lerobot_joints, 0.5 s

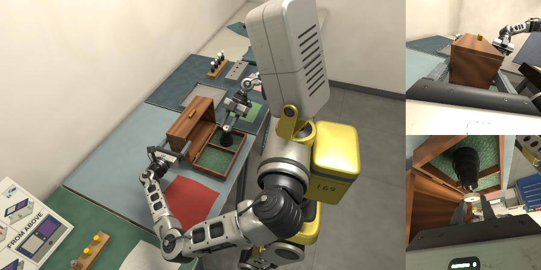R joints 86 101 -112 130 -63 39 -64, 302 -252 119, 26 67 -69, -93 36 0, 32. L joints 52 22 -70 71 -28 52 85, 461 -85 155, -13 -99 0, -99 13 8, 91. Torso joints 469. Base. Camera 95 503 910, 27 -63 -73, -94 -33 -6
{"right_j1.pos": 86.1, "right_j2.pos": 101.3, "right_j3.pos": -112.2, "right_j4.pos": 130.3, "right_j5.pos": -63.2, "right_j6.pos": 38.8, "right_j7.pos": -64.3, "right_grip.pos": 29, "left_j1.pos": 52.3, "left_j2.pos": 21.6, "left_j3.pos": -70.4, "left_j4.pos": 71.4, "left_j5.pos": -28.0, "left_j6.pos": 51.9, "left_j7.pos": 84.8, "left_grip.pos": 83, "t1.pos": 468.8, "forward.pos": 0.0, "left.pos": 0.0, "turn_left.pos": 0.0}

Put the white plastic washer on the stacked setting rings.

{"right_j1.pos": 85.6, "right_j2.pos": 100.7, "right_j3.pos": -112.9, "right_j4.pos": 129.9, "right_j5.pos": -63.1, "right_j6.pos": 37.8, "right_j7.pos": -65.1, "right_grip.pos": 20, "left_j1.pos": 52.2, "left_j2.pos": 21.4, "left_j3.pos": -70.5, "left_j4.pos": 71.3, "left_j5.pos": -28.2, "left_j6.pos": 52.3, "left_j7.pos": 84.6, "left_grip.pos": 80, "t1.pos": 468.7, "forward.pos": 0.0, "left.pos": 0.0, "turn_left.pos": 0.0}
